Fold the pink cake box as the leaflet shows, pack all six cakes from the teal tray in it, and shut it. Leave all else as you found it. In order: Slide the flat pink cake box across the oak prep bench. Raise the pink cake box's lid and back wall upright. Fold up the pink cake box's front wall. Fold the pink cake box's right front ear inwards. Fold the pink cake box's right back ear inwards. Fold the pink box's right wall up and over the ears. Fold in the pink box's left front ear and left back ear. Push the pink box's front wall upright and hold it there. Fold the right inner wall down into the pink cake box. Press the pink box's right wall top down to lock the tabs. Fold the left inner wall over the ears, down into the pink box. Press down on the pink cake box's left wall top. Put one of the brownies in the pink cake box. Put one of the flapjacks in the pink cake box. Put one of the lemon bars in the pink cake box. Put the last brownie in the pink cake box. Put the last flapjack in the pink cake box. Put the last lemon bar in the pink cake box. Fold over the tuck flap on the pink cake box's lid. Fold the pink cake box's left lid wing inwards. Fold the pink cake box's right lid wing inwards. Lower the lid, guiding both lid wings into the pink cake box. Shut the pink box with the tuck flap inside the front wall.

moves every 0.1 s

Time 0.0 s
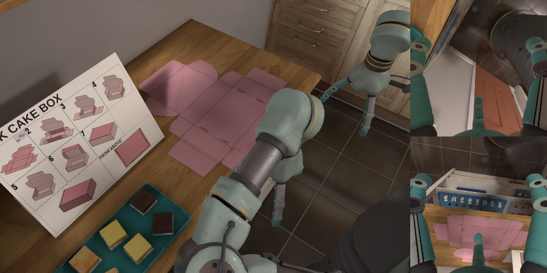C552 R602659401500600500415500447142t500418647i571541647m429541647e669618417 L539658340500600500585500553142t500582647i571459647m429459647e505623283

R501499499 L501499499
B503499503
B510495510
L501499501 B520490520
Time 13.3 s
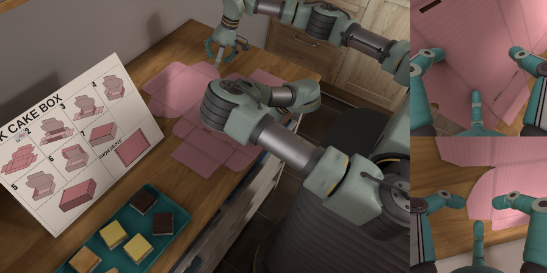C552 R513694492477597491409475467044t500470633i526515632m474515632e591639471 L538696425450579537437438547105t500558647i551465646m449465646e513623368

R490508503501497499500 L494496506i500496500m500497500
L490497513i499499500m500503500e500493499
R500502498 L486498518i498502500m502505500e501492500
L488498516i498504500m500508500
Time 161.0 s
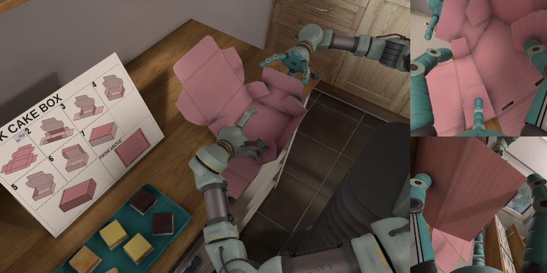C552 R564678449446513417493401490142t500418646i571541647m428541647e662667473 L535686406551534579563547438124t500577644i546473646m431460642e524674292

Lt500490505m505503504
Lt500490505m505503504
Lt500491504m505503504
Lt500499501m506503504
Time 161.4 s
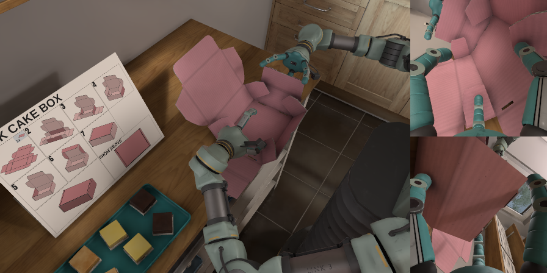C552 R564678449446513417493401490142t500418646i571541647m428541647e662667473 L535686406551534579563547438113t500566650i546473646m436463647e524674292

Lt500510498m503501503
Lt500521493m498498501
Lt500522492m490494497
Lt500522490m485491493
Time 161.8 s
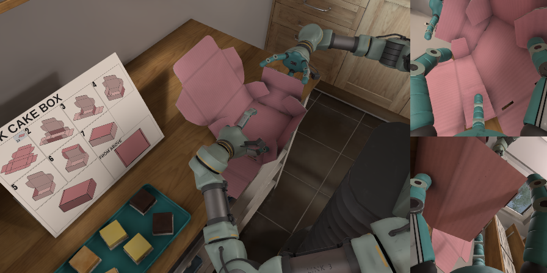C552 R564678449446513417493401490142t500418646i571541647m428541647e662667473 L535686406551534579563547438128t500585644i546473646m434461648e524674292

Lt500519489m485492492
L501496499t500513493m485492492
L501492499t500503499m486493491
L502488498t500490507m490495494
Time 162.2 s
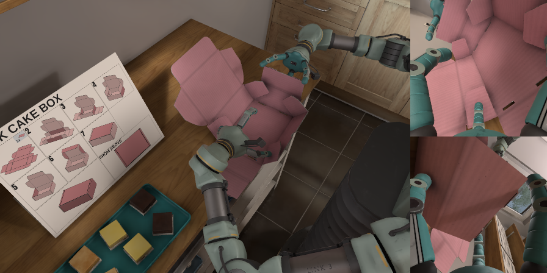C552 R564678449446513417493401490142t500418646i571541647m428541647e662667473 L535685406551534579563547438142t500599637i546473646m420454641e524674292

L502485498
L501483498501500500500
L500481498503500499500t500502499m506502505
L499480497505501497500t500507496m506501505
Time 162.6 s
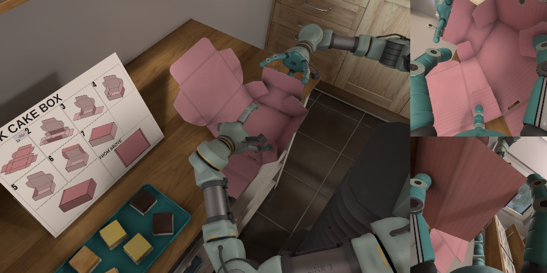C552 R564678449446513417493401490142t500418646i571541647m428541647e662667473 L535681405551534579563547439142t500589644i546473646m415452638e523672291

L499479496507501496500t500509494
L498477494508501495500t500508495m504500502
L498475493508500495500t500503498m503501502
L499480493507500495500t500496503
